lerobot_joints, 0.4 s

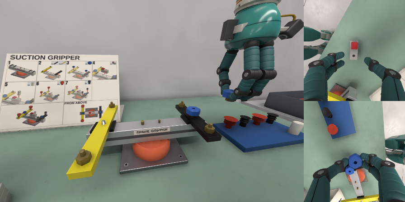R joints 79 94 -59 132 104 -88 -95, 323 -295 169, 0 0 -100, -90 44 0, 27, tips 0 -22 145, 12 22 147, -12 23 147. L joints 83 65 -69 121 -89 87 92, 381 179 102, 0 0 -100, 95 32 0, 48, tips 0 33 146, 12 -32 147, -12 -32 147. Torso joints 481. Base. Head -24 20. Camera 193 -38 227, 86 -38 -34, -41 -91 0
{"right_j1.pos": 79.2, "right_j2.pos": 93.6, "right_j3.pos": -59.4, "right_j4.pos": 132.2, "right_j5.pos": 103.9, "right_j6.pos": -87.6, "right_j7.pos": -95.4, "right_grip.pos": 22, "right_thumb_x.pos": 0.0, "right_thumb_y.pos": -21.9, "right_thumb_z.pos": 145.2, "right_index_x.pos": 11.5, "right_index_y.pos": 22.2, "right_index_z.pos": 146.6, "right_middle_x.pos": -11.5, "right_middle_y.pos": 22.7, "right_middle_z.pos": 146.5, "left_j1.pos": 83.0, "left_j2.pos": 65.4, "left_j3.pos": -69.3, "left_j4.pos": 121.4, "left_j5.pos": -89.4, "left_j6.pos": 86.9, "left_j7.pos": 92.3, "left_grip.pos": 38, "left_thumb_x.pos": 0.0, "left_thumb_y.pos": 32.9, "left_thumb_z.pos": 145.6, "left_index_x.pos": 11.5, "left_index_y.pos": -32.0, "left_index_z.pos": 146.7, "left_middle_x.pos": -11.5, "left_middle_y.pos": -32.0, "left_middle_z.pos": 146.7, "t1.pos": 480.9, "forward.pos": 0.0, "left.pos": 0.0, "turn_left.pos": 0.0, "pan.pos": -24.1, "tilt.pos": 20.1}

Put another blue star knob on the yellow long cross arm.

{"right_j1.pos": 83.4, "right_j2.pos": 81.0, "right_j3.pos": -61.1, "right_j4.pos": 128.8, "right_j5.pos": 101.5, "right_j6.pos": -90.9, "right_j7.pos": -103.1, "right_grip.pos": 10, "right_thumb_x.pos": 0.0, "right_thumb_y.pos": -5.9, "right_thumb_z.pos": 139.2, "right_index_x.pos": 11.5, "right_index_y.pos": 9.4, "right_index_z.pos": 142.3, "right_middle_x.pos": -11.5, "right_middle_y.pos": 9.9, "right_middle_z.pos": 142.6, "left_j1.pos": 82.7, "left_j2.pos": 65.2, "left_j3.pos": -69.5, "left_j4.pos": 121.1, "left_j5.pos": -89.5, "left_j6.pos": 86.7, "left_j7.pos": 92.1, "left_grip.pos": 38, "left_thumb_x.pos": 0.0, "left_thumb_y.pos": 33.3, "left_thumb_z.pos": 145.9, "left_index_x.pos": 11.5, "left_index_y.pos": -32.4, "left_index_z.pos": 146.8, "left_middle_x.pos": -11.5, "left_middle_y.pos": -32.4, "left_middle_z.pos": 146.8, "t1.pos": 482.2, "forward.pos": 0.0, "left.pos": -0.1, "turn_left.pos": 0.0, "pan.pos": -24.1, "tilt.pos": 20.1}
